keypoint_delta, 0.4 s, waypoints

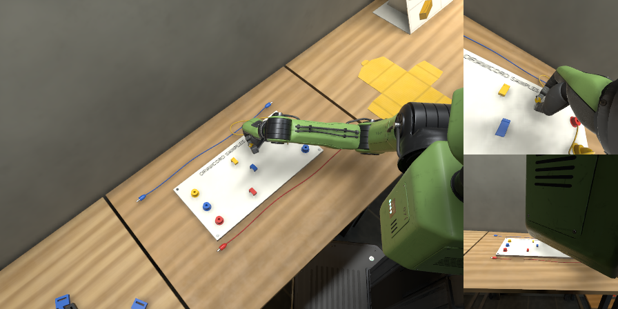R 0 1061 659, -3 100 -2, -56 0 83, 2, tips 15 35 125, 15 60 126, 7 44 68, -10 41 60. Base. Camera 1104, -6 86 50, 100 6 0

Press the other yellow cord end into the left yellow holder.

R497501499498499503503500496t500505498i500495499m500500499r500500500
